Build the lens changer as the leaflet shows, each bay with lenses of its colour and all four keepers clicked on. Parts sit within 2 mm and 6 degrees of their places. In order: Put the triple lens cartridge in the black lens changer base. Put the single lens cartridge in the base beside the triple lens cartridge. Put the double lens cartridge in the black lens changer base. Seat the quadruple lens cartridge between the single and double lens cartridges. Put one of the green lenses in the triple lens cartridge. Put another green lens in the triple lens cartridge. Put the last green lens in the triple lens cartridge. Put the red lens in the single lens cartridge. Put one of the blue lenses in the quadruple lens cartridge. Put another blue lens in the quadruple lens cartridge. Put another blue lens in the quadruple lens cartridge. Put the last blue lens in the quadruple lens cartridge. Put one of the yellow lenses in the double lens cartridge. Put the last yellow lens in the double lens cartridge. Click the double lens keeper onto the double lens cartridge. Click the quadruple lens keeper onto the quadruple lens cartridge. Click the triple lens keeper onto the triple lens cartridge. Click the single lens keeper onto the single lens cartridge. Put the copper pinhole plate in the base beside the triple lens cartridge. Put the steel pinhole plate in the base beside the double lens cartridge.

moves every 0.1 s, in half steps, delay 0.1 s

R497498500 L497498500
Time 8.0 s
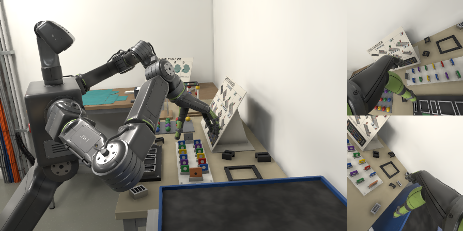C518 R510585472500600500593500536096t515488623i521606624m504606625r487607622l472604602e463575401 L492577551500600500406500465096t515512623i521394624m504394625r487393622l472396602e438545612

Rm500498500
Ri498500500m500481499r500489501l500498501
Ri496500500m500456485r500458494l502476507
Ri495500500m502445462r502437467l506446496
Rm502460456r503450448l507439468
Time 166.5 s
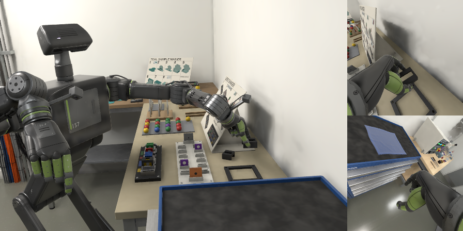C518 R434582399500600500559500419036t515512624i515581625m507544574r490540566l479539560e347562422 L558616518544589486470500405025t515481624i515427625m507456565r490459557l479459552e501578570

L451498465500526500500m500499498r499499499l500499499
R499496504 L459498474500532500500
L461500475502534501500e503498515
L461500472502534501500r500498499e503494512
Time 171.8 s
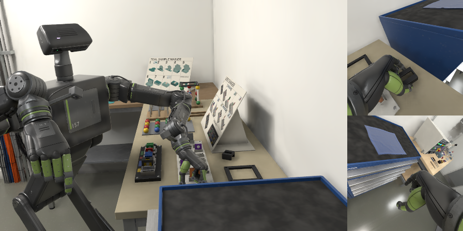C518 R434582399500600500559500419037t515511624i515582625m507544574r490540566l479539560e347562422 L504638476480589459410501544028t516483624i515425625m507455562r490457556l478458551e502589584

Lt500507500i500492500m500501505r500502504l501502502
Lt500505500i500494500m500501506r500501503l500501503
R500498507 L499494504t500502500i500497500m500499507r500502507l501502506
R505504524500496500500 L499474504500498500500m500500506r500500504
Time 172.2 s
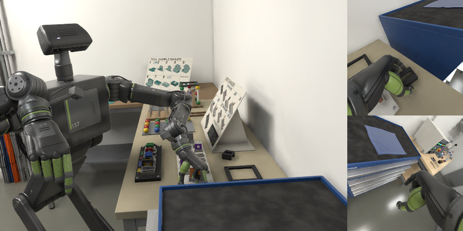C518 R434582399500600500559500419037t515511624i515582625m507544574r490540566l479539560e347562422 L504638475480589459410500544037t515489624i515418625m507456567r490458559l478460554e502589584

R512512547500492500500 L500448503m500501505r500500502l500500503
R523520573500486500500 L499420502504498498500m500501504r500500502l500500502e509450492
R531526591500484500500 L499398502507496498500
R533528598500482500500 L497390500508494496500r500500502
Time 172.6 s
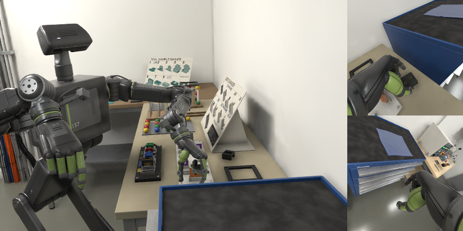C518 R438586411500600500565500424037t515511624i515582625m507544574r490540566l479539560e348563421 L504625476482590460410501543037t515489624i515418625m507457574r490459563l478460558e503584583

R536530598500482500500 L497390500508494496500r500500502l500500501
R540532596500482500500 L497390500510496497500e498434476
R543532596500480500500 L499390502510496497500r500501501e495430476
R548532592500480500500 L501392506508494496500r500501501e491430478
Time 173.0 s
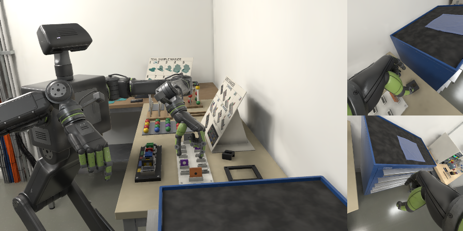C518 R447595435500600500576500435037t515511624i515582625m507544574r490540566l479539560e359563420 L504598476486593466408500538037t515489624i515418625m507456574r490459566l478461559e503566578

R555534590500482500500 L504398518508494496500
R560532586500482500500e585500504 L514428551510494497500
R564532581501482498500e583498510 L525462582510494497500
R571532575501482498500e586508516 L530486599507496498500
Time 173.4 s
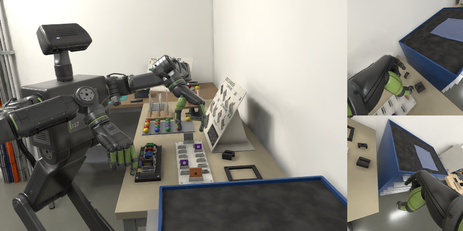C518 R460603453500600500584500446037t515511624i515582625m507544574r490540566l479539560e377563421 L508583486490596472406500534037t515489624i515418625m507456574r490460566l478461559e502556583

R577532567500482500500e590514521 L531496604508496499500
R583530556500482500500 L530496603510494497500
R586534548500482500500 L528500602510494497500
R590532541500482497500 L528498599510494497500
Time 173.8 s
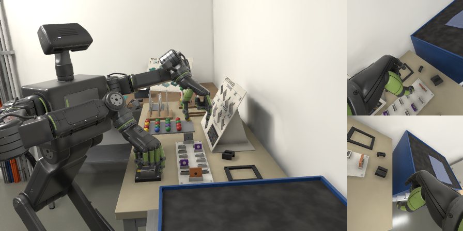C518 R479610466499600500591501459037t515511624i515582625m507544574r490540566l479539560e397566427 L515583509493597478405500530037t515489624i515418625m507456574r490460566l478461559e502557602

R590530536500482497500 L528498599510494497500
R587530534501482498500 L529498600510494497500
R580532531501484498500 L529498600511496498500
R560540523500486497500 L529498600511496498500e471506574
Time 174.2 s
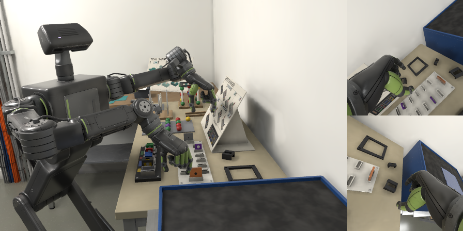C518 R497617474499600500595501470037t515511624i515582625m507544574r490540566l479539560e409569433 L522583529496599484403500526037t515489624i515418625m507456574r490460566l478461559e499559615

R537548514498488499500 L528498599510494497500e467506573
R518546503 L526498598510494497500
R504542498500498497500 L528498599510494497500
R497530498 L529498597510494497500
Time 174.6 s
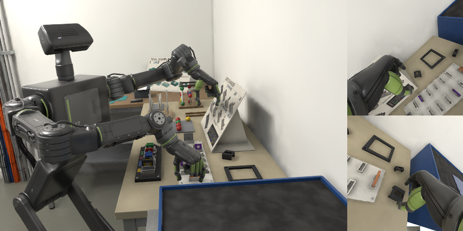C518 R505628477499600500597501477037t515511624i515582625m507544574r490540566l479539560e416576439 L530583554498600491402500522037t515489624i515418625m507456574r490460566l478461559e490562635

R495518496 L527498596511494498500
R497506498 L526498591508494499500
L523498575507496498500
L514498554506498499500
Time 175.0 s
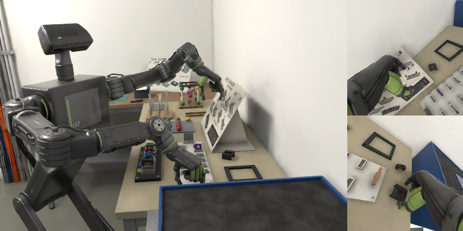C518 R504631476500600500597500477037t515511624i515582625m507544574r490540566l479539560e416578439 L536583572499600497402500518037t515489624i515418625m507456574r490460566l478461559e484565643

L506496532504498501500
L502496514503498500500
hold
hold
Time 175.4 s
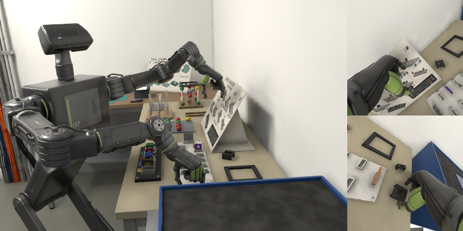C518 R504631476500600500597500477037t515511624i515582625m507544574r490540566l479539560e416578439 L538583579500600500401500517037t515489624i515418625m507456574r490460566l478461559e481566646

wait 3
R497498498 L495496496
L494496495
hold
R496498499
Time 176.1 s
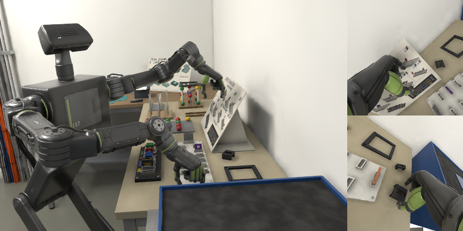C518 R504631476500600500597500477037t515511624i515582625m507544574r490540566l479539560e415578439 L537583578500600500401500517037t515489624i515418625m507456574r490460566l478461559e481566646

hold
hold
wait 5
R502514501500496500500
R506528502
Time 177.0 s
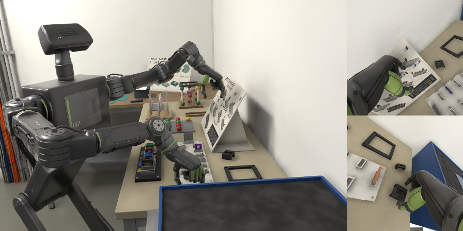C518 R504632476500600500598500478037t515511624i515582625m507544574r490540566l479539560e416578439 L537583578500600500401500517037t515489624i515418625m507456574r490460566l478461559e481566646

R504530501501496498500
R500524500
R497514498500500500500
hold
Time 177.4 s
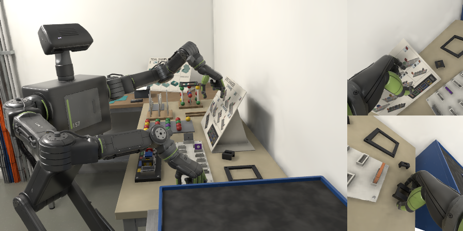C518 R505638476500600500598500480037t515511624i515582625m507544574r490540566l479539560e416581439 L537583578500600500401500517037t515489624i515418625m507456574r490460566l478461559e481566646

hold
R497498500t500505500i500495500
hold
Rt500505500i500495500
R497498500t500504500i500495500
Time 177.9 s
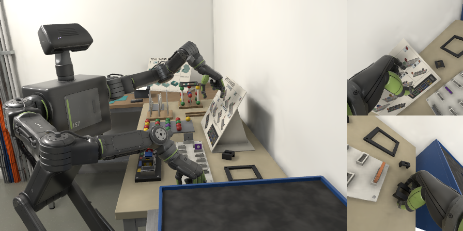C518 R505638476500600500598500480030t515516624i515577625m507544574r490540566l479539560e416581439 L537583578500600500401500517037t515489624i515418625m507456574r490460566l478461559e481566646

Rt500503500
Rt500504500i500496500
Rt500499500i500501500
R497496500t500507499i501493499m500500499r500500499l500500499
R497480500t501515497i502485497m500500497r500500497l500500497
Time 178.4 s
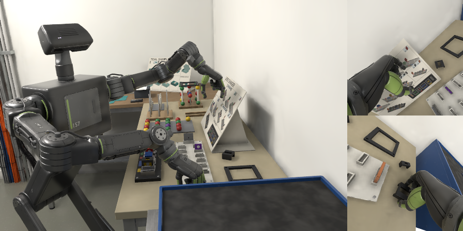C518 R505638477500600500598500480026t515518624i515575625m507544574r490540566l479539560e416581439 L537583578500600500401500517037t515489624i515418625m507456574r490460566l478461559e481566646

R497458500t502521495i503479495
R498432499m500500497r500500497l501500497
R498414499t501521495i502479495m500500497r500500497l501501497
R497404500m500500497
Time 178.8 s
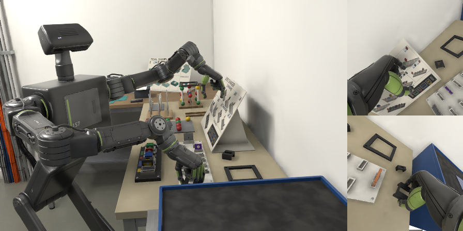C518 R505625477500600500598500480023t515520624i515573625m507544570r490540562l479539556e416574439 L537583578500600500401500517037t515489624i515418625m507456574r490460566l478461559e481566646

R497408500m500500497r500500497l500500498
R497424500t502521496m500500497r500500497l500500498
R497446500
R497470500m500500497r500501498l500501498 L497498498
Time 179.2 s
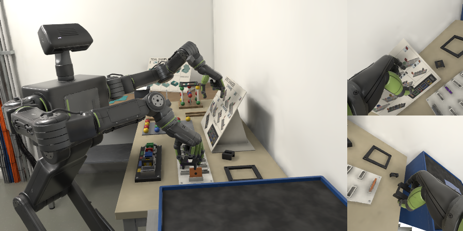C518 R505608477500600500598500480023t515520624i514573625m507544566r490540559l479540553e416566439 L537583578500600500401500517037t515489624i515418625m507456574r490460566l478461559e481566646

hold
hold
Rm500501498r499501499l500501499
B500500501
B498500508
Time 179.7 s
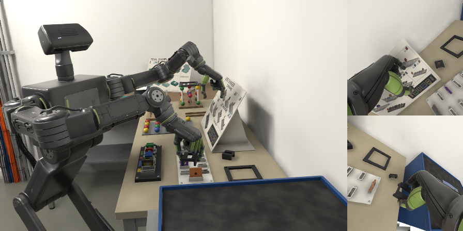C518 R505608477500600500598500480024t515520624i514573625m507545563r490542557l478541551e416565439 L537583578500600500401500517037t515489624i515418625m507456574r490460566l478461559e481566646

Rr500501499 B495502521
B491503535
B487504549
R495494504 B484504559
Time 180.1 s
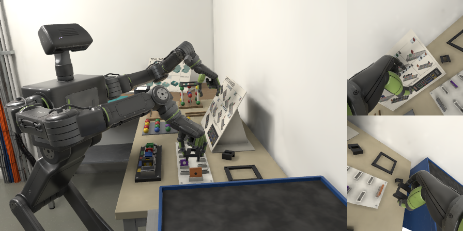C518 R509608488500600500599500487024t515520624i514573625m507545563r490542556l478541551e421565443 L533583592499600500400499509037t515489624i515418625m507456574r490460566l478461559e474566653

B483504566
B482504569
B482505570
B483505566
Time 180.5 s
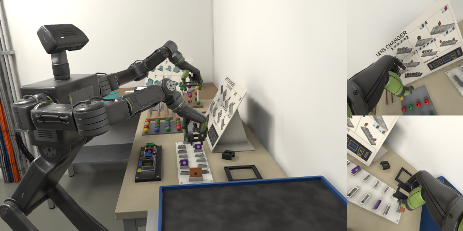C518 R513607525500600500599500511024t515520624i514573625m507545563r490542556l478541551e440565462 L512583631500600499401500486037t515489624i515418625m507456574r490460566l478461559e439566678

B485504560
L498498499 B487503550
B490503539
B494502525
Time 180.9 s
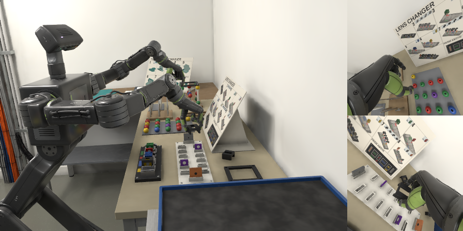C518 R512607548500600500597500525024t515520624i514573625m507545563r490542556l478541551e448565473 L495583653500600499404500471037t515489624i515418625m507456574r490460566l478461559e418566688

hold
hold
hold
hold
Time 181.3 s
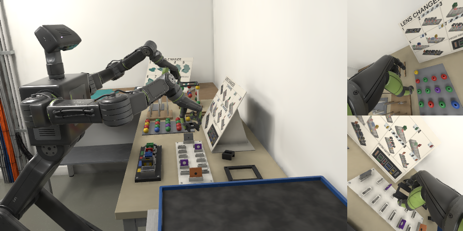C518 R512608552500600500596500528024t515520624i514573625m507545563r490542556l478541551e450565477 L492583657500600499405500469037t515489624i515418625m507456574r490460566l478461559e411566690

hold
Rt500521495
hold
hold
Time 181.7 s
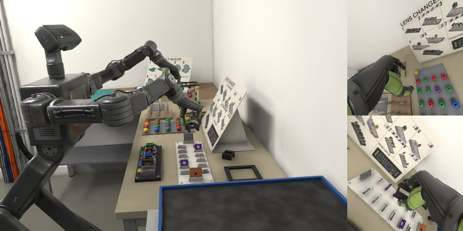C518 R511607552500600500596500528024t514520624i514573625m507545563r490542556l478541551e450565477 L492583657500600499405500469037t515489624i515418625m507456574r490460566l478461559e411566691

hold
R477502490500504500500
R454506485500508500500
R428512475500510500500
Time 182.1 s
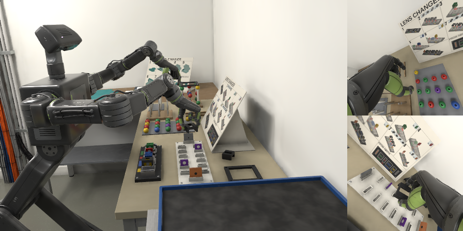C518 R508608551500600500597500526024t514520624i514573625m507545563r490542556l478541551e450565476 L492583657500600499405500469037t515489624i515418625m507456574r490460566l478461559e411566690

R411516468500514500500
R405518466500516500500
R405520466500516500500
R409520468500516503500
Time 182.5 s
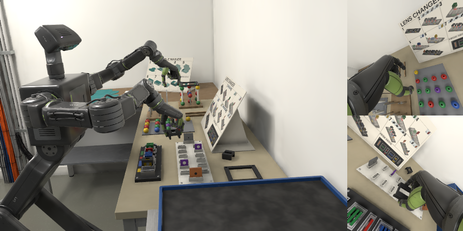C518 R489612545501600500599499515024t514520624i514573625m507545563r490542556l478541551e445566466 L492583657500600499405500469037t515489624i515418625m507456574r490460566l478461559e411566691

R415518470500514503500t503521495
R425516473499512502500
R439514478499510502500
R452516484499508502500
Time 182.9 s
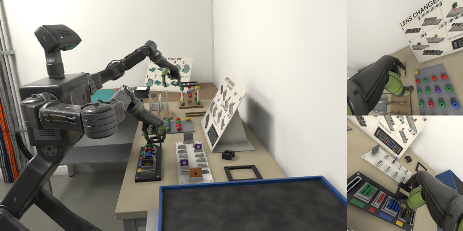C518 R472616539501600500600499505024t515520624i514573625m507545563r490542556l478541551e441568460 L492583657500600499405500469037t515489624i515418625m507456574r490460566l478461559e411566691

R464518488
R479518491500502500500
R491514496
R497506498
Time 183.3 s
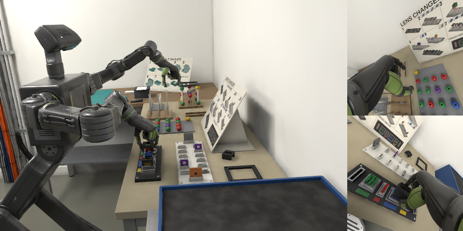C518 R466621536501600500600499502024t515520624i514573625m507545563r490542556l478541551e440571458 L492583657500600499405500469037t515489624i515418625m507456574r490460566l478461559e411566690

hold
hold
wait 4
R497506498
R498514496
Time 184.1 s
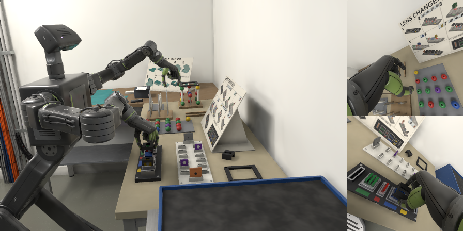C518 R466621536500600500600500502024t515520624i514573625m507545563r490542556l478541551e440571458 L492583657500600499405500469037t515489624i515418625m507456574r490460566l478461559e411566690

R498518496
R497518498
R498518499
R498518499
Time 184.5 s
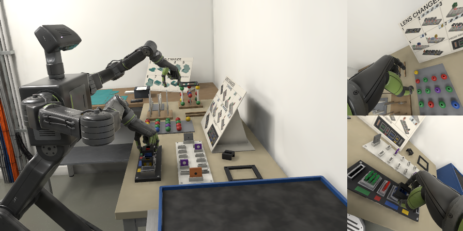C518 R465625536500600500600500502024t515520624i514573625m507545563r490542556l478541551e439574458 L492583657500600499405500469037t515489624i515418625m507456574r490460566l478461559e411566690

R498518499
R498514499
R497508498
hold
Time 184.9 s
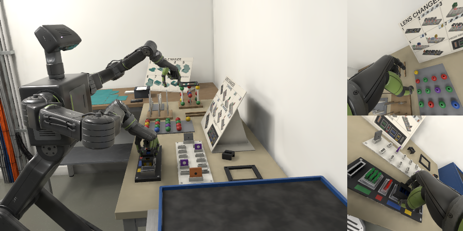C518 R466629536500600500600500502024t515520624i514573625m507545563r490542556l478541551e439576458 L492583657500600499405500469037t515489624i515418625m507456574r490460566l478461559e411566690

hold
R498510499t501523494i504477494
R497518498i504476494
R497522498t501524494
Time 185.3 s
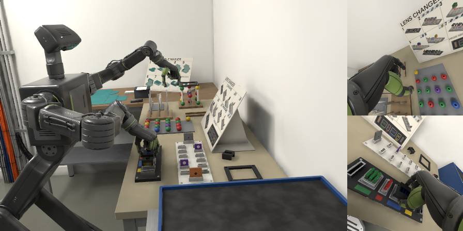C518 R466629536501600500600499502024t515520624i515573625m507545563r490542556l478541551e439576458 L492583657500600499405500469037t515489624i515418625m507456574r490460566l478461559e411566690

R497524498t502524494
R497524498
R498522496
R497512498
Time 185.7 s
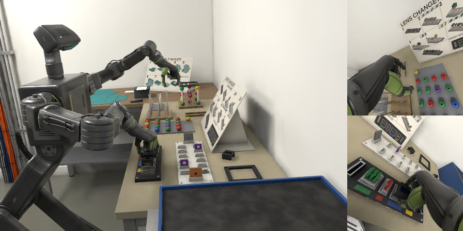C518 R465630536502600501600498502024t514520624i515573625m507545563r490542556l478541551e439576458 L492583657500600499405500469037t515489624i515418625m507456574r490460566l478461559e411566690

R497500498
R498494499
R498490499
R497490498
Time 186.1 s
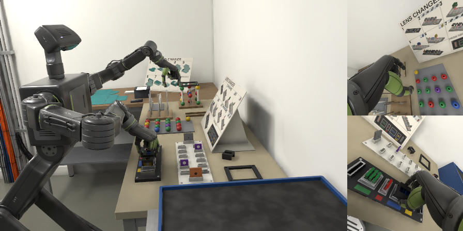C518 R466629536500600500600500502024t515520624i516573625m507545563r490542556l478541551e440576458 L492583657500600499405500469037t515489624i515418625m507456574r490460566l478461559e411566690

hold
hold
hold
hold
R498500499
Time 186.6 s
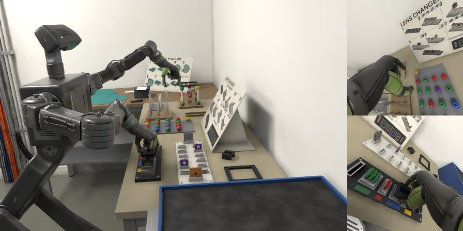C518 R466628536500600500600500502024t515520624i516573625m507545563r490542556l478541551e439575458 L492583657500600499405500469037t515489624i515418625m507456574r490460566l478461559e411566691

R498502499
R498502499
hold
hold
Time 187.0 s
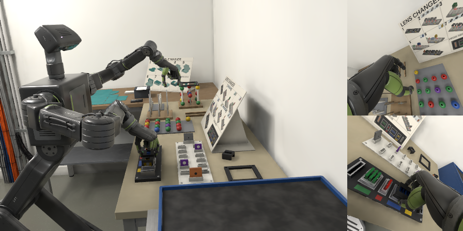C518 R466629536500600500600500502024t515520624i516573625m507545563r490542556l478541551e439576458 L492583657500600499405500469037t515489624i515418625m507456574r490460566l478461559e411566690

Rt502518496i502482496
R497500498t500506499i500494499
Rt500499500i500501500
Rt500497500i500503500
Rt500495500i500505500
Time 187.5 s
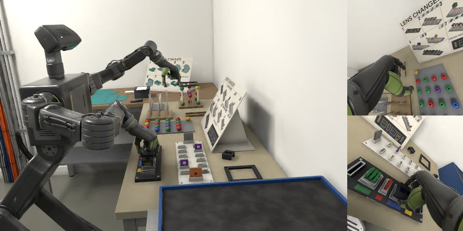C518 R465629536500600500600500502026t515518624i515574625m507545563r490542556l478541551e439576458 L492583657500600499405500469037t515489624i515418625m507456574r490460566l478461559e411566690

Rt500493500i500507500m500499505r500500503l500500503
Rt500495500m500499506r500499504l500499503
R498494499i500503500m500500506r500500505l501498506
R498474499m499500506r500499504
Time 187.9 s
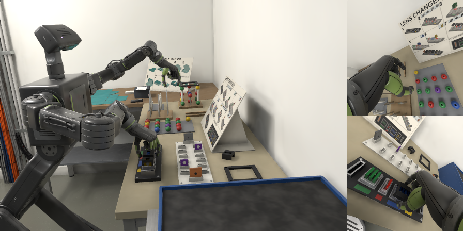C518 R465629536500600500600500502036t515512624i515582625m507544569r490542560l478540555e439576458 L492583657500600499405500469037t515489624i515418625m507456574r490460566l478461559e411566690

R504454501503502500500t500501500m499500505r500500503l500500503
R532448501506508499500r500500502l500500502
R563452503510516500500m500500502r500500502l500500502
R586470506513518500500
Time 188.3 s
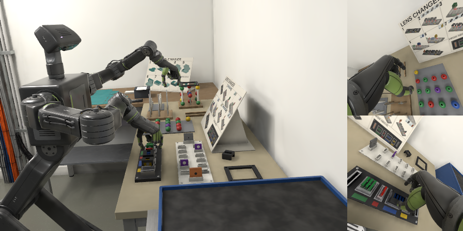C518 R473619537500600504600500496035t515513624i515582625m506544574r490542564l478539558e440571458 L492583657500600499405500469037t515489624i515418625m507456574r490460566l478461559e411566690

R600490508514518498500
R602500508514518498500r500499501
R601502506512520497500
R601500506512518497500r500499501
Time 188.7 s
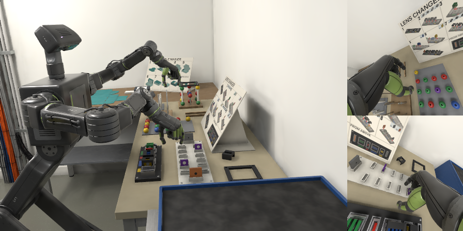C518 R496618539502599514598501481035t515513624i515582625m506544574r490541565l478539559e444572464 L492583657500600499405500469037t515489624i515418625m507456574r490460566l478461559e411566690

R601500506514518495500
R600502508512520494500
R601502509512520494500
R601502509513518493500
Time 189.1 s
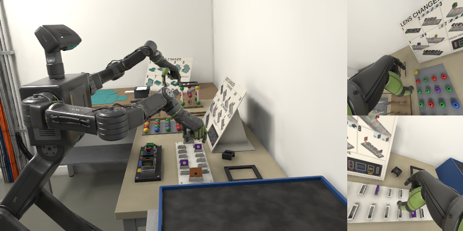C518 R516618542506597522595501469035t515513624i515582625m506544574r490540566l478539559e448574471 L492583657500600499405500469037t515489624i515418625m507456574r490460566l478461559e411566691

R601502506512518491500
R594502506510518493500
R585506507510518493500
R564522506509516492500
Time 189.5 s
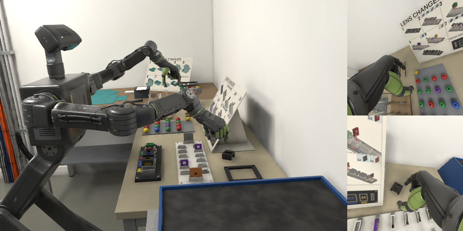C518 R541619544514594530589501455035t515513624i515582625m506544574r490540566l478539559e454576488 L492583657500600499405500469037t515489624i515418625m507456574r490460566l478461559e411566691

R543538503508512493500
R522544501
R506542499
R498530499500502497500
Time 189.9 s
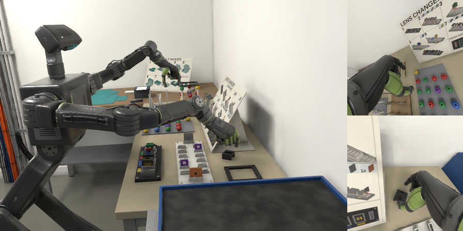C518 R547627545518593532587501451035t515513624i515582625m506544574r490540566l478539559e454580494 L492583657500600499405500469037t515489624i515418625m507456574r490460566l478461559e411566691

R497518498
hold
hold
hold
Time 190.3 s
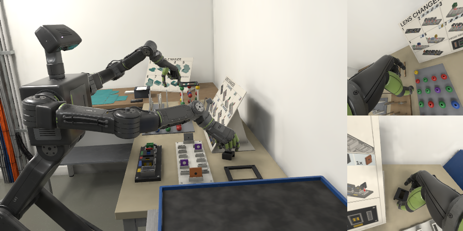C518 R547631545519593532587500450035t515513624i515582625m506544574r490540566l478539559e454582495 L492583657500600499405500469037t515489624i515418625m507456574r490460566l478461559e411566691

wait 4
R498510499
R498522499
R497522500
R497514500
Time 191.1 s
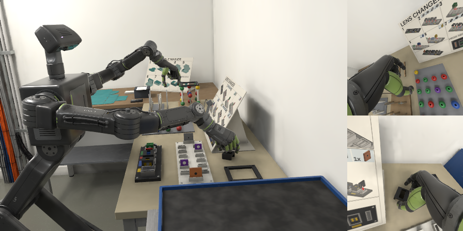C518 R547633545519593532587500450035t515513624i515582625m506544574r490540566l478539559e454583496 L492583657500600499405500469037t515489624i515418625m507456574r490460566l478461559e411566691

R497508498
hold
hold
hold
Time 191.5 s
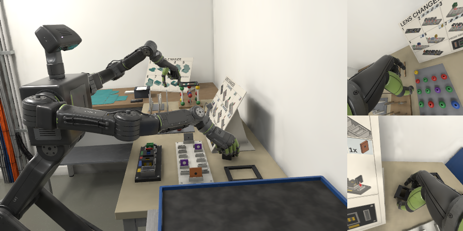C518 R547636545519593532587500450035t515513624i515582625m506544574r490540566l478539559e454585496 L492583657500600499405500469037t515489624i515418625m507456574r490460566l478461559e411566691

R498498499500500503500t500505500i499495500
hold
Rt500505500i500495500
Rt500504500i500495500
